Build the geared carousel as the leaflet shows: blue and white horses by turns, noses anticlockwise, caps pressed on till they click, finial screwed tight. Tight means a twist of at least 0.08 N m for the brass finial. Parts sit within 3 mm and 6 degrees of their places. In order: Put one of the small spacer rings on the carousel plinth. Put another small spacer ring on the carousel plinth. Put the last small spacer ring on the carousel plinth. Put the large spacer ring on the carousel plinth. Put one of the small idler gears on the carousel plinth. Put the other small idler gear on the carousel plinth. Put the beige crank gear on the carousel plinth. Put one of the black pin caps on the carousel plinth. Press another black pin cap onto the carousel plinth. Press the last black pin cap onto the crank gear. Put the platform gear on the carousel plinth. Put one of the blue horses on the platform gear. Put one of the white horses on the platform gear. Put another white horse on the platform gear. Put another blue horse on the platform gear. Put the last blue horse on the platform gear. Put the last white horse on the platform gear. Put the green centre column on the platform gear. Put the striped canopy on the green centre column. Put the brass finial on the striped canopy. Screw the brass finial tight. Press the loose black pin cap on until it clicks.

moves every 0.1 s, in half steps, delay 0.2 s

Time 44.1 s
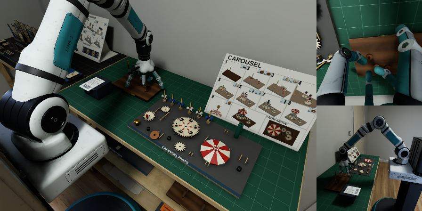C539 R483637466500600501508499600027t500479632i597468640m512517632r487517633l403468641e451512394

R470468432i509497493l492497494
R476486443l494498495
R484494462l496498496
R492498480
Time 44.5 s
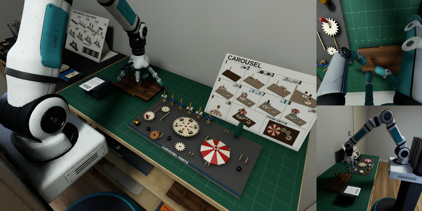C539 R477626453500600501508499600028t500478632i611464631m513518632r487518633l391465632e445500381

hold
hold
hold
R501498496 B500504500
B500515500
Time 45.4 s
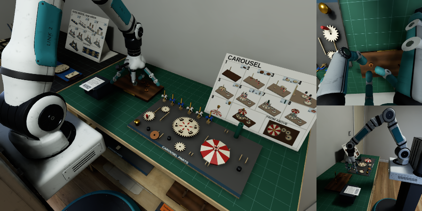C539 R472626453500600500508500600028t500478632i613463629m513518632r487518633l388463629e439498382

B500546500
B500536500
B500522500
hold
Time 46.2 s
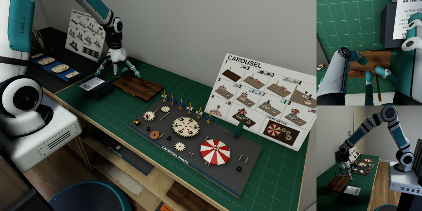C539 R450626469500600500508500600028t500478632i613463629m513518632r487518633l388463629e417498398

hold
hold
hold
R511502478502502500500t500497500m502502500r499503500
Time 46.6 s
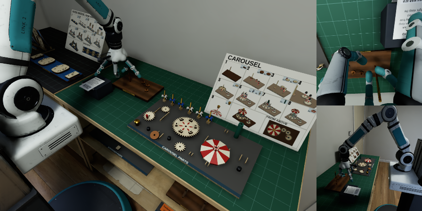C539 R449626470500600500508500600028t500478632i613463629m513518632r487518633l388463629e417498398

R524506456502506500500t500493500m504505500r496505500
R538512429504512501500t500490500m506508500r494508500
R550516411506518499500r495506500
R555518400508522500500
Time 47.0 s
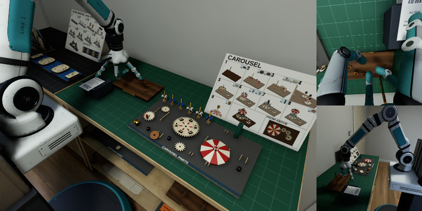C539 R452627465500600501510499599033t500475632i613463629m514520632r486520633l388463629e418497396

R556518396510524500500t500499500
R558518394511528498500
R558518394511530498500
R558518396511530498500
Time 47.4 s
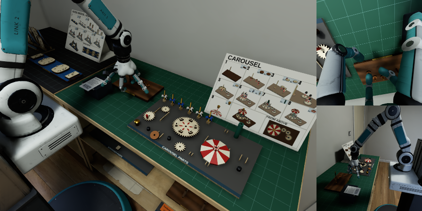C539 R463631445500600507525493597048t500468632i613463629m519526632r481525633l388463629e421494386

R558520396511530496500
R556520396509530496500
R556520396509528496500
R556520396509526496500
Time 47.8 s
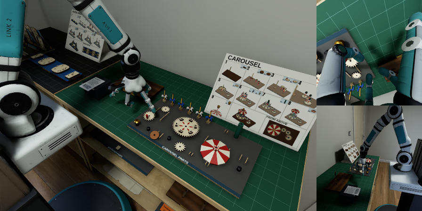C539 R476636423504599516546484587048t500468632i613463629m519526632r481526633l388463629e425492377

R556520396507524495500
R555518401505522495500
R548516412503516497500
R537512432501510496500
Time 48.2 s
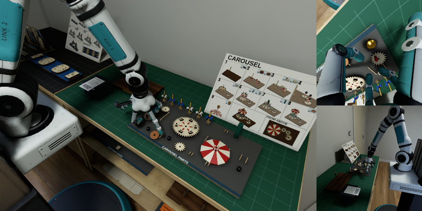C539 R488640401510597521562477575048t500468632i613463629m519526632r481526633l388463629e431493369

R524508456500504498500
R511504478
hold
hold
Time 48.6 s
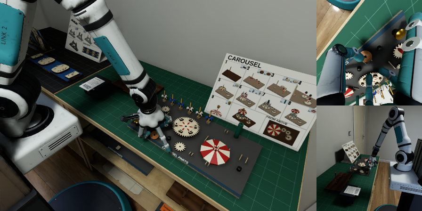C539 R497643386513596523567474569048t500468632i613463629m519526632r481526633l388463629e437495363

hold
hold
hold
R498500502
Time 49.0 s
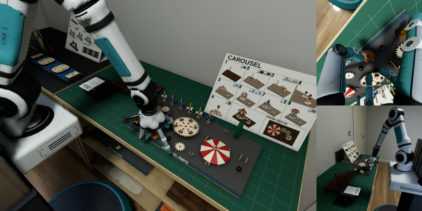C539 R497643385513597522567475569048t500468632i613463629m519526632r481526633l388463629e438495363

hold
hold
hold
R498514500
R496528499
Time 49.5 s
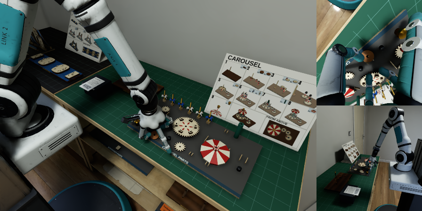C539 R497643386513597522567475569048t500468632i613463629m519526632r481526633l388463629e438495363

R498536502
R500534502
R500528502
R500518502
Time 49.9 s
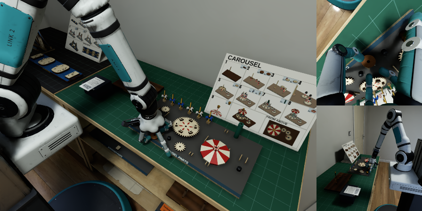C539 R497649386513597522567475569048t500468632i613463629m519526632r481526633l388463629e442497364

R500508500
hold
hold
Rt500501500m499498500r501499500
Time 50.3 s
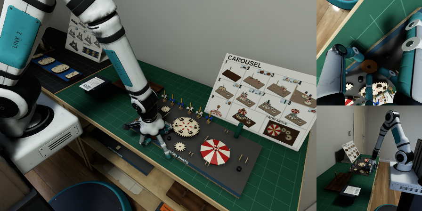C539 R497653386513597522567475569048t500468632i613463629m519526632r481526633l388463629e446500365

Rt500505500m497495500r503496500
Rt500508500m495493500r505493500
Rt500505500m497497500r501499500
Rt500502499i498501501m498497499r503497499l501501502
Rt500502500i500500499m499499500r501499500l499500500
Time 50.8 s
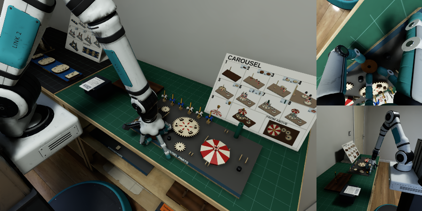C539 R497653386513597522567475569037t500474632i613463629m516521633r484521633l388463629e446500365

Rt500505500i501500499m497496500r503496500
Rt500502500r503496500
Rt500500499i501500500m499499499r501499499l501500501
Rt500502497i497501503m498497497r502498497l503501503
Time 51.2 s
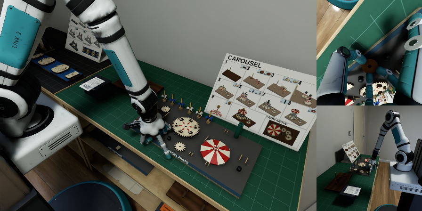C539 R497653386513597522567475569033t500476633i613463629m515520633r485520633l387463629e446500365

Rt500504496i494502505m497496496r503497496l506502506
R500492500i494502505m497497497l508503507
R500482500t500505497i494502505m496496497r503497498l507502506
R498472500t500505498i494502505l506502505
